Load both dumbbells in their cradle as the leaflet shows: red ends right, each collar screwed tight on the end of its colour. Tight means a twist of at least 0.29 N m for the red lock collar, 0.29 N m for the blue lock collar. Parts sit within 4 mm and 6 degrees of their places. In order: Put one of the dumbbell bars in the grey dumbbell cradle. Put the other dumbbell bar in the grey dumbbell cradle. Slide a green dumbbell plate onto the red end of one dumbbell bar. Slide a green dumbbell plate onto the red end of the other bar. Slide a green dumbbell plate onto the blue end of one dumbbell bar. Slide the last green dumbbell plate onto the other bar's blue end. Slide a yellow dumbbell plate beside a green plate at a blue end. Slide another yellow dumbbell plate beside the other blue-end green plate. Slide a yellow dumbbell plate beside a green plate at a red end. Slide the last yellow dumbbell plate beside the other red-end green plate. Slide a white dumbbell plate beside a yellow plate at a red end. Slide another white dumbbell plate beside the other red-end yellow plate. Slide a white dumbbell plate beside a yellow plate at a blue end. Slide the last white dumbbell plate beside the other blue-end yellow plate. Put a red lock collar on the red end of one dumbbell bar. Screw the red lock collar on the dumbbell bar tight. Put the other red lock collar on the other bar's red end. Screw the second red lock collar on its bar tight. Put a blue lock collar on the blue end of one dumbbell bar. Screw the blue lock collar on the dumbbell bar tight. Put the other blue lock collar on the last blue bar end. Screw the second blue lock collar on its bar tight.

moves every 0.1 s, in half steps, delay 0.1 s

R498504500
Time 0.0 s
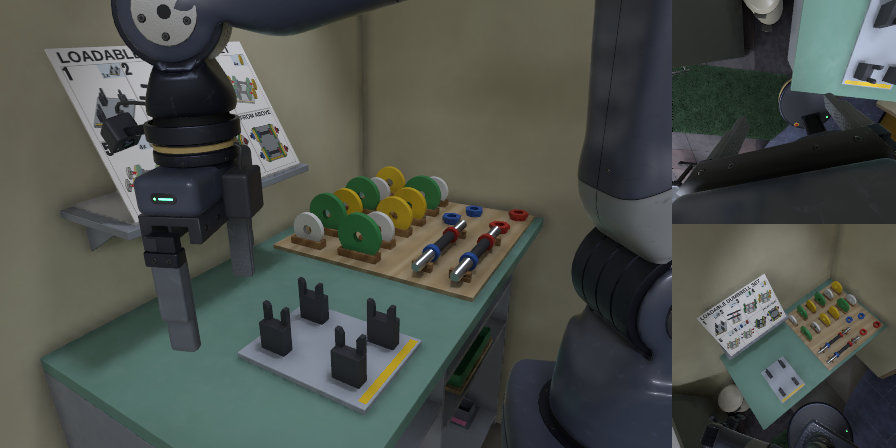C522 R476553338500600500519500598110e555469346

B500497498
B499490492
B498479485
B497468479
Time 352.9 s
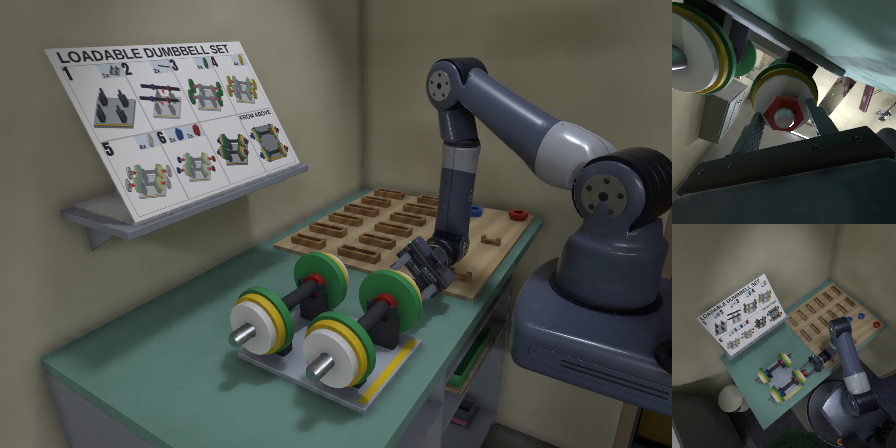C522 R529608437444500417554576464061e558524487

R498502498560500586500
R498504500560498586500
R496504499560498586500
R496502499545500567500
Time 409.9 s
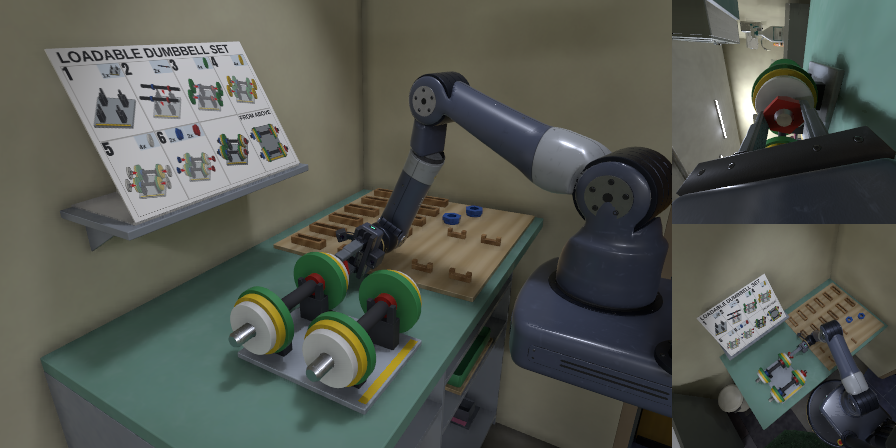C522 R499608459443500418473594518046e550531484

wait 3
R496504499475500464500
R496504499450500428500
R498504500442500415500
R498504500440500414500
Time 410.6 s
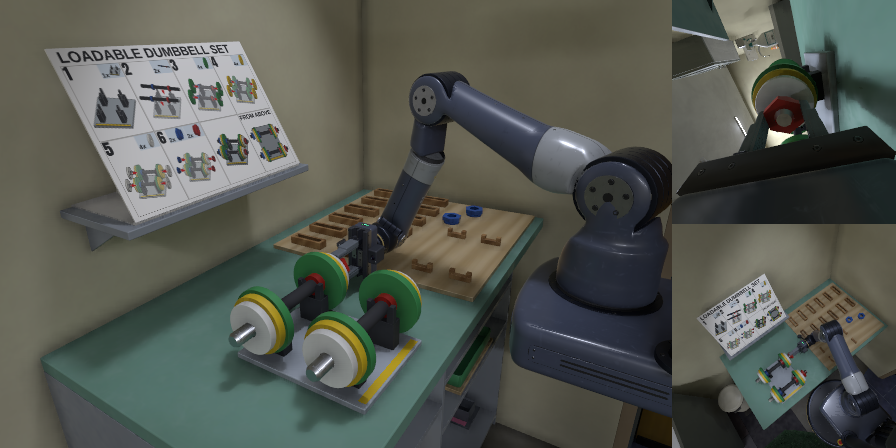C522 R499608459443500418506600496046e550531483

R498504500440500412500
R498504500440500414500
R496504499440500414500
R496502499440500414500
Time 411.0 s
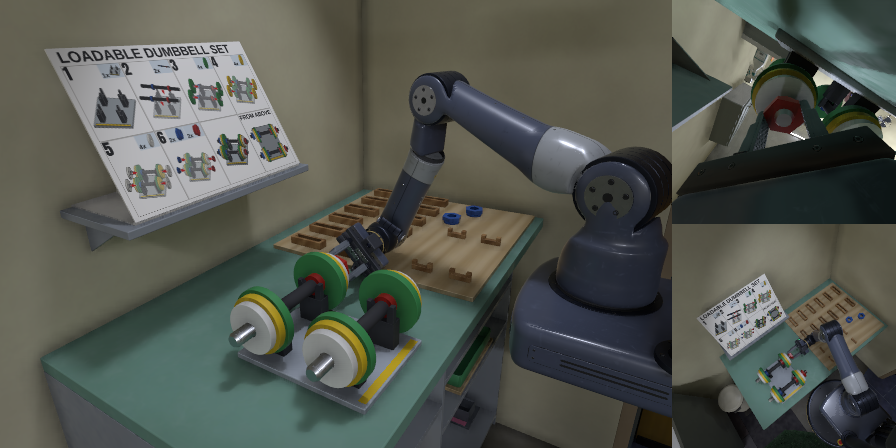C522 R499608459443501418563565457046e550530483

R496502499440502414500
R496502499438502414500
R496502501438502414500
R496504501440502414500
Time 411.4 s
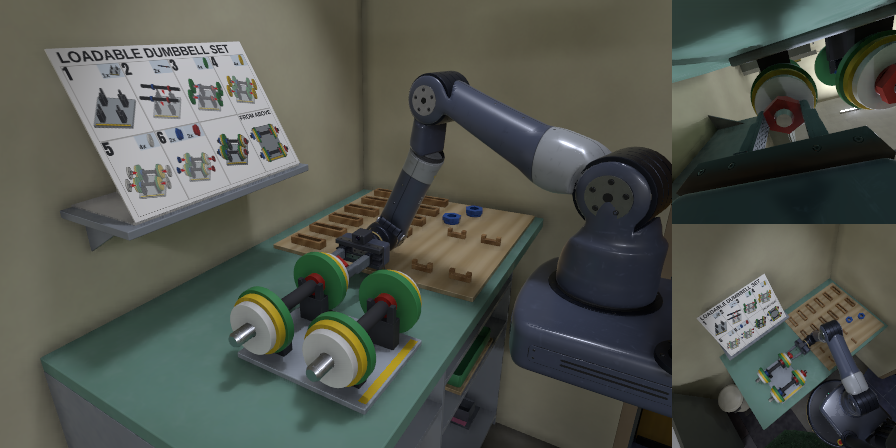C522 R499608458444501417582492444046e550530483

R496504501440502414500
R496504501440502414500
R496504501440502414500
R496504501443502419500
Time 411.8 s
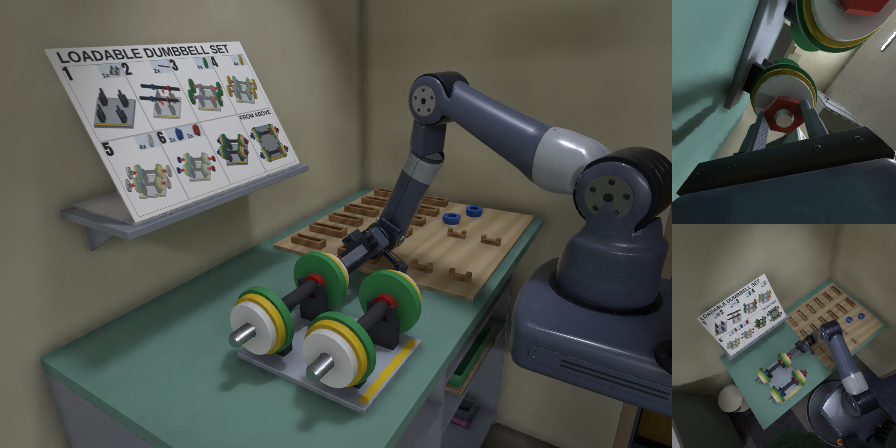C522 R499608458444500417554424463046e550531483

R496504501463502448500
hold
R496504501498502498500
hold
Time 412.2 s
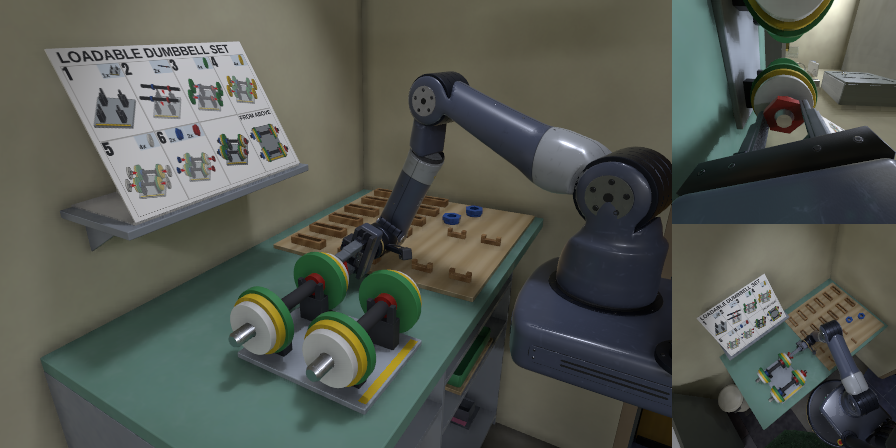C522 R499608458444500417527406481046e550531483

R496504501500502500515
hold
hold
hold
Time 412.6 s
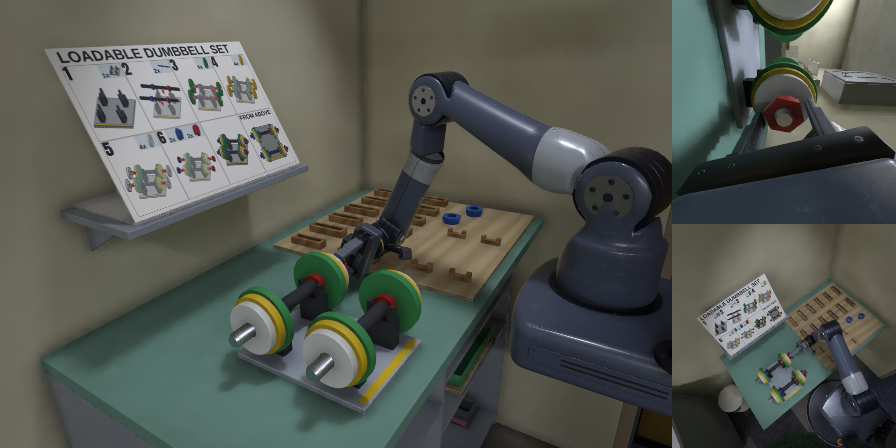C522 R499608458443500418527406481061e550531483

R498504500503500507500
R498504500525500536500
R496504501549500568500
R496502499559500582500
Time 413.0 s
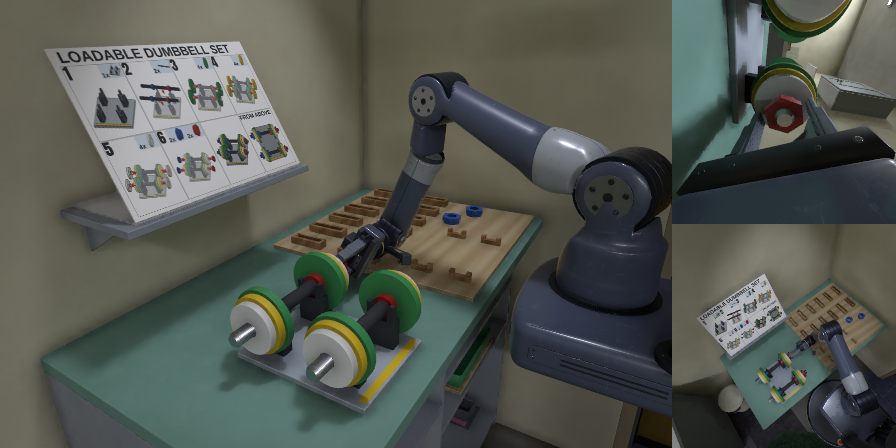C522 R499608458443500418538411474061e550531483

R496504499558500585500
R498504500560500586500
R498504502560500586500
R498502500558500585500
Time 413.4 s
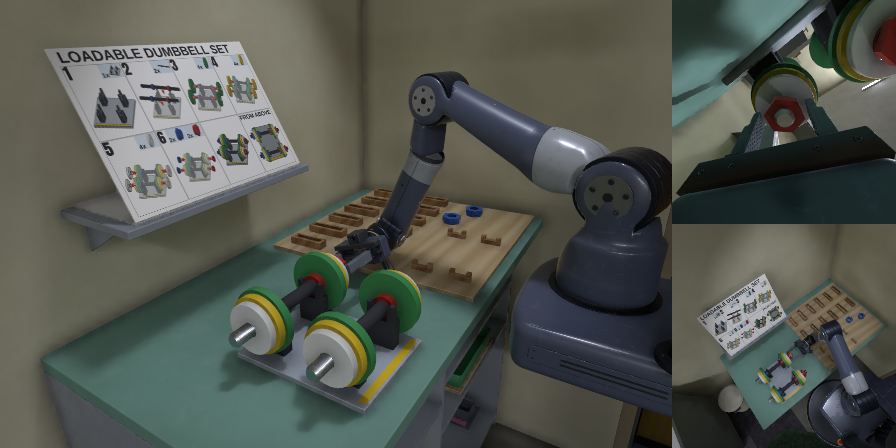C522 R498608458443500418578468446061e550531483

R496504499558500585500
R496504499560500586500
R498504500560500586500
R498504500560500586500
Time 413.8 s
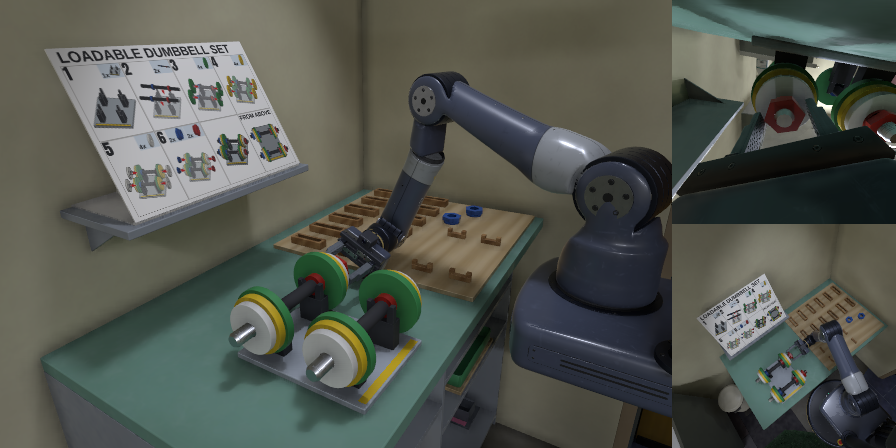C522 R498608458443500418570553451061e550531483

R498504502560500586500
R496504501560500586500
R496504499560500586500
R496504499560500586500
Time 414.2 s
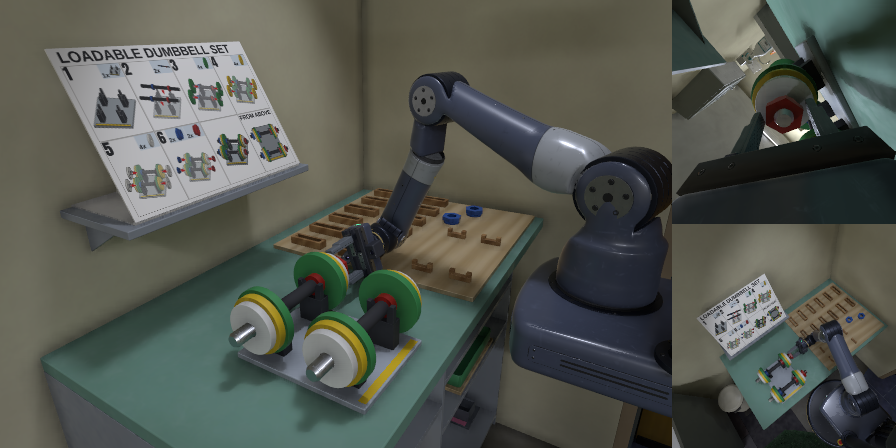C522 R499608459443500418519597487061e550531483

R496502499555500579500
R498502500535500550500
R498504500
R498504500502500502500
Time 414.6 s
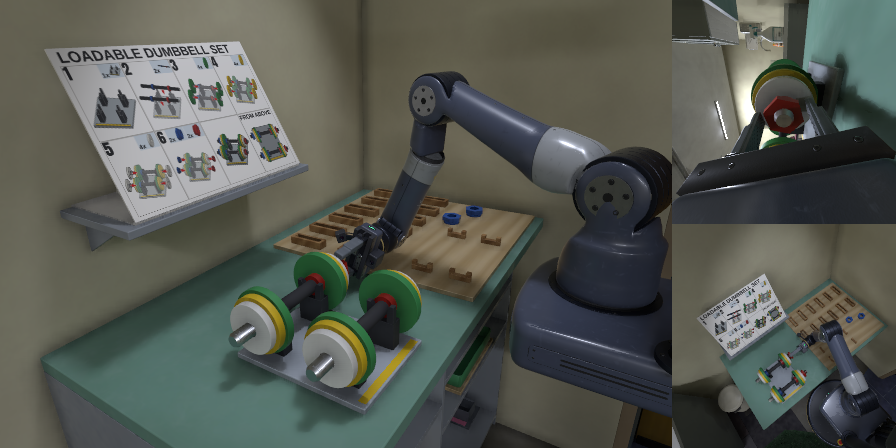C522 R499608458443500418473594519061e550531483

R496504499500500500460
R496504499500500500460
R496504499500500498460
R498504500500500498460
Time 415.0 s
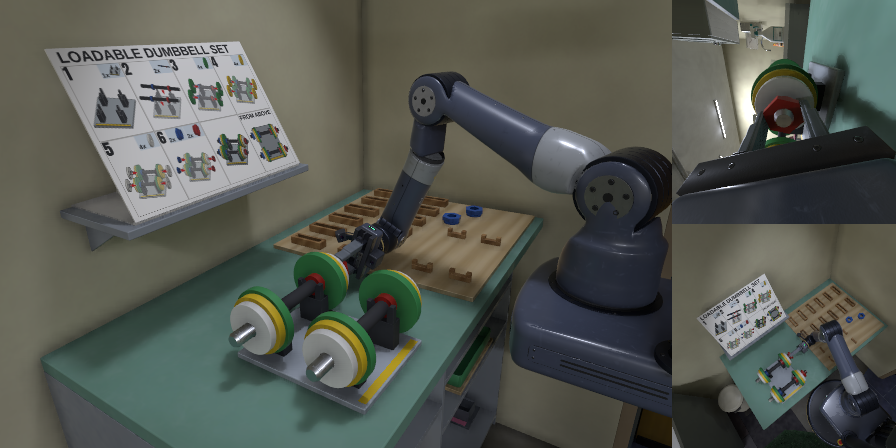C522 R499608458443500418472594519047e550531483

R498506500500500500490
R496506499500500500490
R496504499500500498490
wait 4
R498506500475500464500
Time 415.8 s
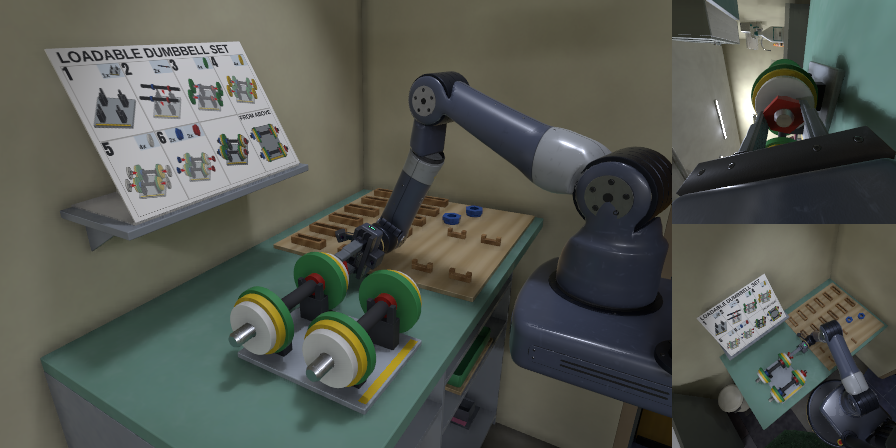C522 R499608458443500418473594518046e550531483

R498506500450500428500
R498504500442500415500
R498504500440500412500
R498504500440500414500
